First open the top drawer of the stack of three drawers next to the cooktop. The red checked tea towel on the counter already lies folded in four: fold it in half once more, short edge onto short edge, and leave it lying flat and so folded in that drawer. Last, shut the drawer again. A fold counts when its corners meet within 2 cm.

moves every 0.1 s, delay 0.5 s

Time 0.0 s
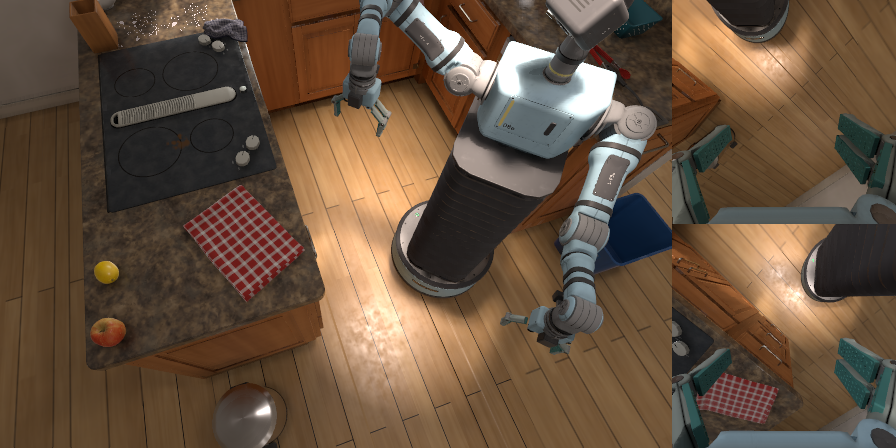C564 R515696424500600500589500454120e531643481 L623746290501600500589499454120e650704342

hold
R499501500
R495506498500498501500
R489516496499495503500
R482527493498491504500
R477537490497488506500
R473548486496486508500
R473556482494483510500
R475562478493481512500
R480567474492480514500
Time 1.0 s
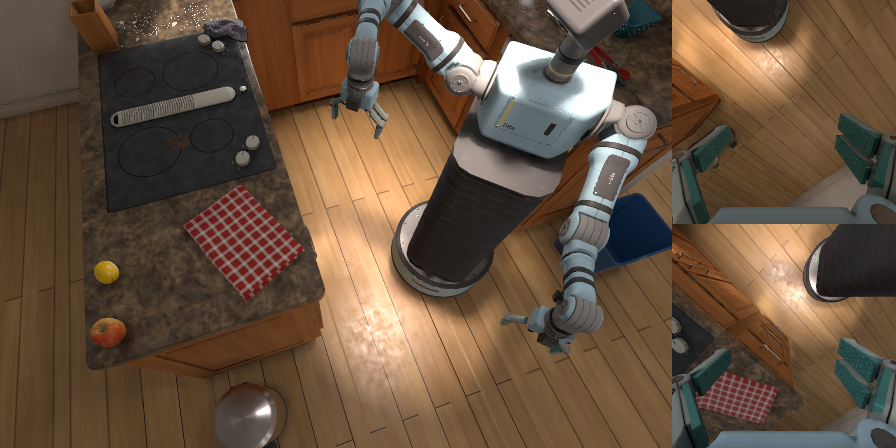C564 R512699423499600500590501457120e529645480 L623746290501600500589499454120e650704342

R487569471491480516500e498572498 Le501500500
R495566470490481517500
R502563470489482518500
R508556475490484519500
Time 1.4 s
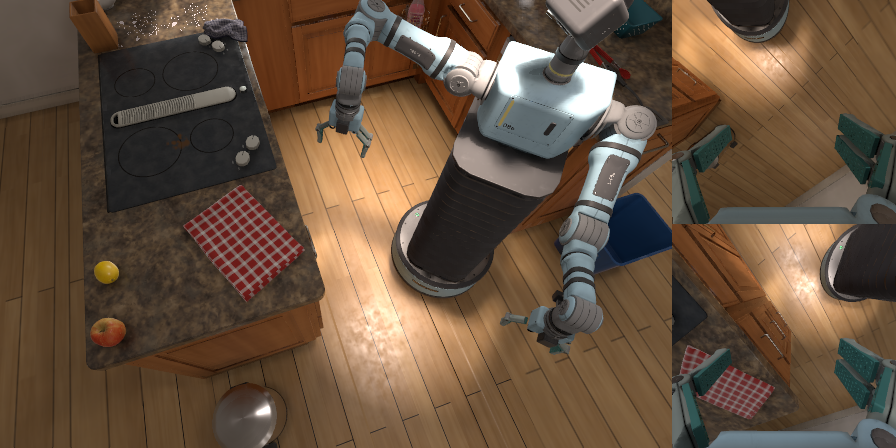C564 R502719417491599493597507476120e521663480 L623746290501600500589499454120e650704342

R513547480491487520500
R517538485493490520500
R520529490495492519500
R520521495496494518500
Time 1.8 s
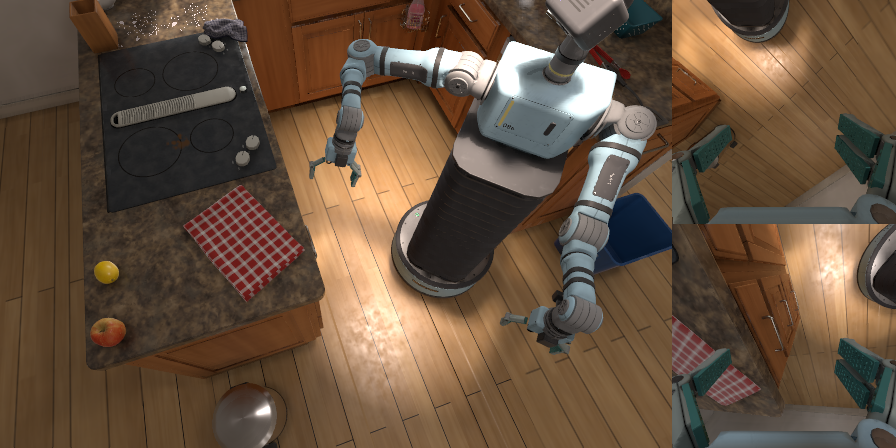C564 R495748407476594477597525503120e520695479 L623746290501600500589499454120e650704342

R518515498497497515500
R516511500499498513500
R513506502500499511500
R509503502500500507500
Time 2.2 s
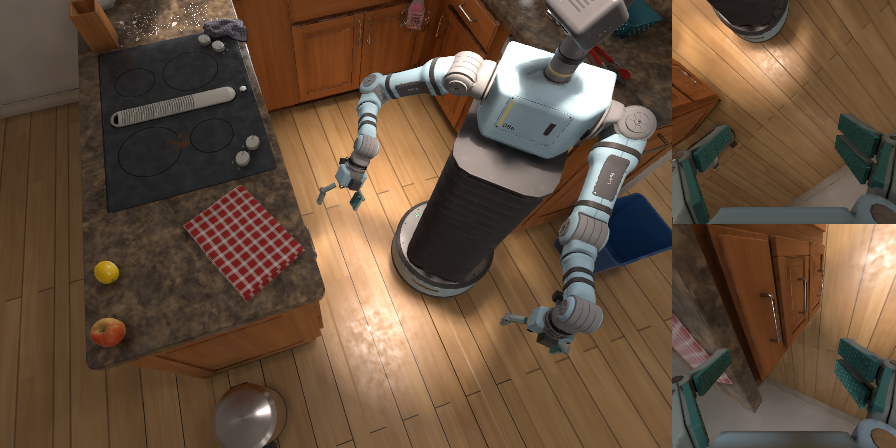C564 R501770397456580458582554518120e540730480 L623746290501600500589499454120e650704342

R505502501500500504500
hold
hold
R498501500500500500460
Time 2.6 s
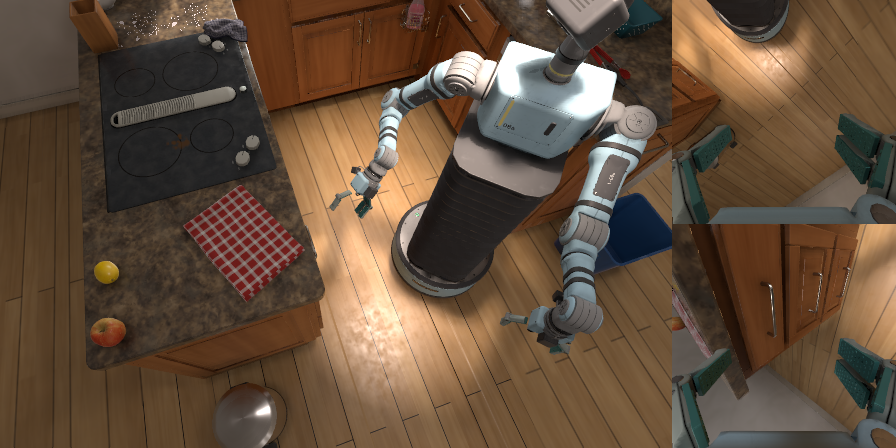C564 R507776396444569454569569520120e553739481 L623746290501600500589499454120e650704342

R487508499499499501460
R475515497497498502460
R465522496496497504460
R461525496496497505460
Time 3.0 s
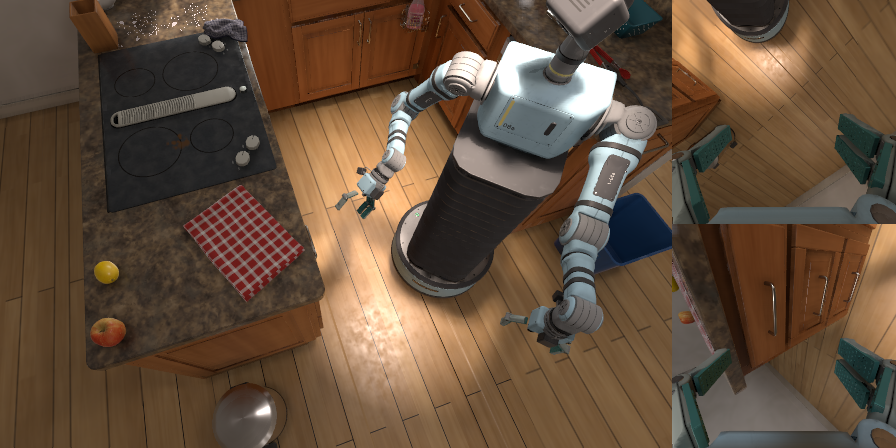C564 R509777397439565454564574521120e560743481 L623746290501600500589499454120e650704342

R461526496496497505460
R464525495496497504474
R470522493497498503500
R478516492
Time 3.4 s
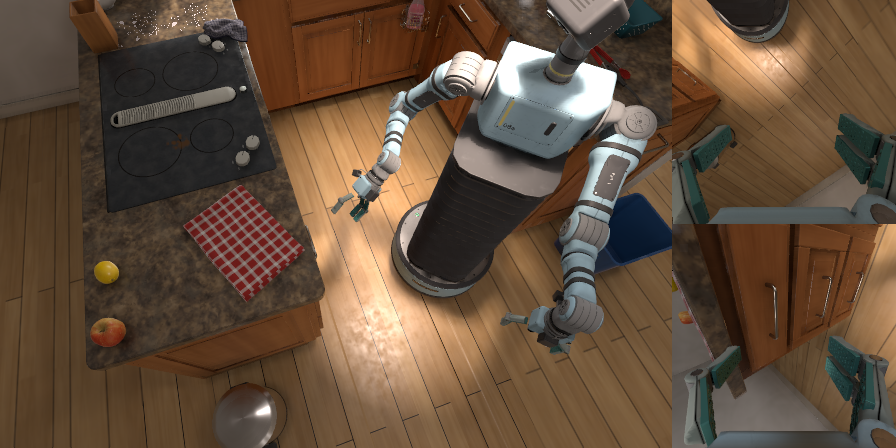C564 R504780396439563452562576520094e557742481 L623746290501600500589499454120e650704342

R482514490
R484514488
R485513487
R486511488
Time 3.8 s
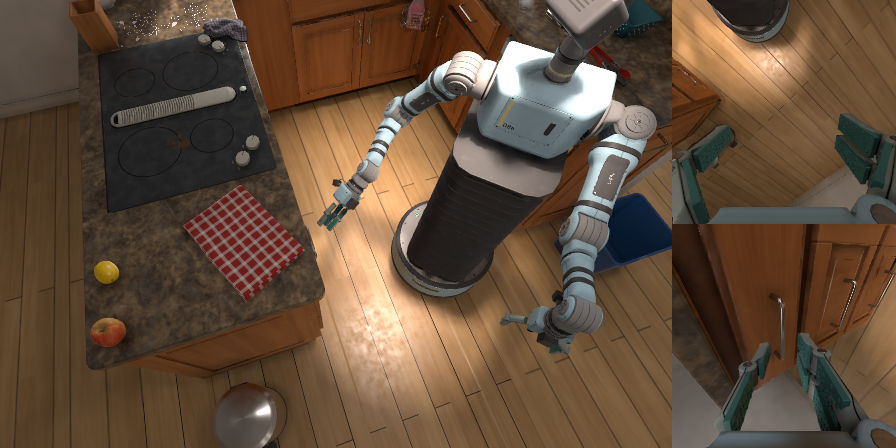C564 R486793393437555445556581518033e553743472 L623746290501600499589499454120e650704342

R491506493
hold
hold
hold
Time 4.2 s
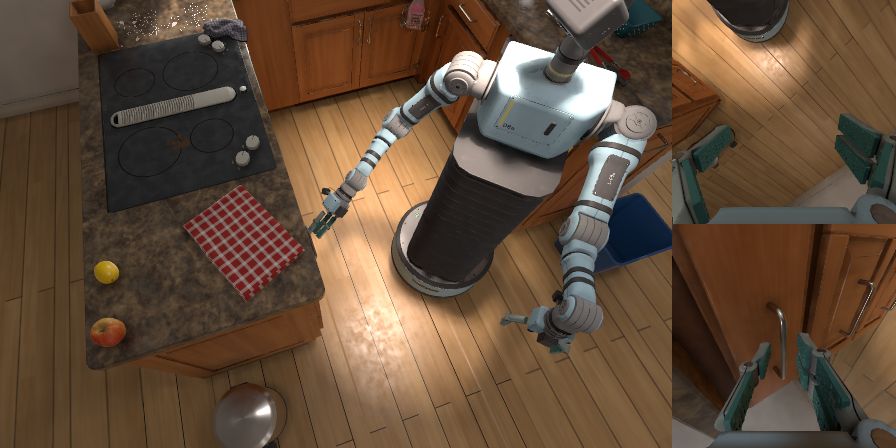C564 R479799389437554444555582517033e551744463 L623746290501600499589499454120e650704342

R500500500500500500467
hold
hold
hold
